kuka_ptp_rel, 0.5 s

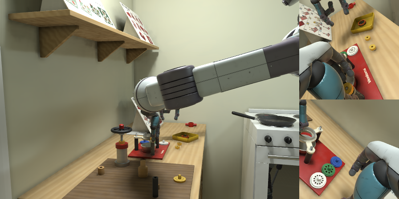R joints 79 66 -72 101 68 -49 16, 728 -358 164, 0 0 -100, 93 38 0, 38, tips 22 18 153, 21 98 155, 8 54 93. L joints 90 26 -89 84 91 -48 -24, 724 -81 114, -2 1 -100, -23 97 1, 41, tips 21 -27 153, 34 -88 155, 9 -88 154. Torso joints 523. Base. Camera 282 1089 457, 37 -92 -12, -93 -37 -1

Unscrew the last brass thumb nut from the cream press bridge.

R: GRIP(37.8)
L: PTP_REL {A1 0.20, A2 -0.17, A3 1.72, A4 -1.51, A5 3.37, A6 -2.42, A7 -7.29}
L: GRIP(41.3)
